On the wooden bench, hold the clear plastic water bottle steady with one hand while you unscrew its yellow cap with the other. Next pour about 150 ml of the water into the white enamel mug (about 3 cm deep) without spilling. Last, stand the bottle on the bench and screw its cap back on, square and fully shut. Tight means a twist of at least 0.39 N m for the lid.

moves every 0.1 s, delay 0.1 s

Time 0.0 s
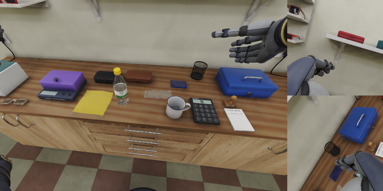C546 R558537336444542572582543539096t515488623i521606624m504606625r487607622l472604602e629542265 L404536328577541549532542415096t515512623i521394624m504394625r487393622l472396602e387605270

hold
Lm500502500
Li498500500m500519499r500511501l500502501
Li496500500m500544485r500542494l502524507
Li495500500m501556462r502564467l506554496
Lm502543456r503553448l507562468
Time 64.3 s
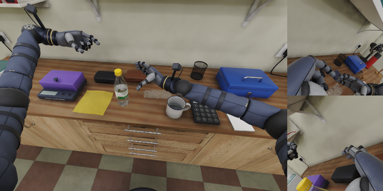C546 R489588364401515495494492599096t515463606i521630607m504630608r487631605l469625583e601578293 L442560378581530449447500415047t515496625i515411625m506457574r490460566l479461560e400571307

hold
hold
hold
hold
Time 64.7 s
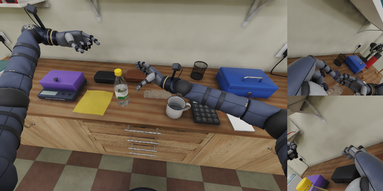C546 R489588364401515495493492599096t515463606i521630607m504630608r487631605l469625583e601578293 L442560378581530449447500415047t515496625i515411625m506457574r490460566l479461560e400571307

hold
hold
hold
hold
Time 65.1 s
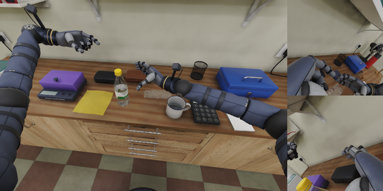C546 R489588364401515495493492599096t515463606i521630607m504630608r487631605l469625583e601578293 L442560378581530449447500415047t515496625i515411625m506457574r490460566l479461560e400571307

hold
hold
hold
hold
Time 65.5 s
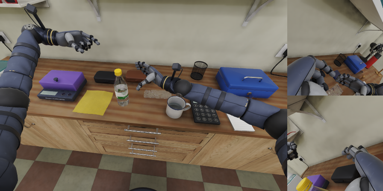C546 R489588364401515495493492599096t515463606i521630607m504630608r487631605l469625583e601578293 L442560378581530449447500415047t515496625i515411625m506457574r490460566l479461560e400571307

done
